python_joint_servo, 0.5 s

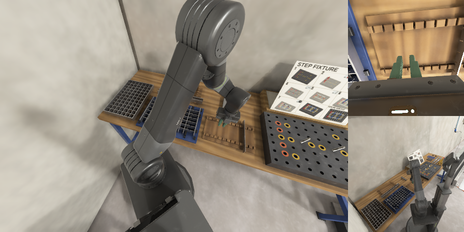R joints 83 41 92 0 47 -33, 54 -478 61, 0 0 -100, -76 -65 0, 15. Torso joints 480. Base. Head -32 54. Camera -108 -41 659, 50 -30 -81, -52 -85 0
arm.servo_j([1.445, 0.708, 1.613, -0.001, 0.817, -0.576])
arm.gripper.move(0.015)
torso.move(0.480)
base.move(0.000, 0.000, 0.000)
head.move(-0.551, 0.948)

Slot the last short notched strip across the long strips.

arm.servo_j([1.614, 0.833, 1.356, 0.000, 0.951, -0.745])
